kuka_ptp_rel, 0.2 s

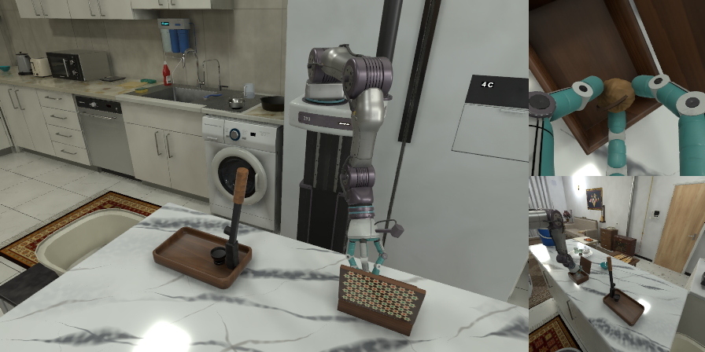R joints -33 81 100 -34 86, 442 247 83, 47 30 -83, 59 -81 4, 26, tips 0 -19 123, 17 10 122, -17 10 122. Torso joints 928. Camera 1070 287 626, -80 -39 -45, -44 90 0

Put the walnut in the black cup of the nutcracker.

PTP_REL {A1 4.83, A2 -0.30, A3 9.86, A4 -14.32, A5 -5.43}
GRIP(11.1)
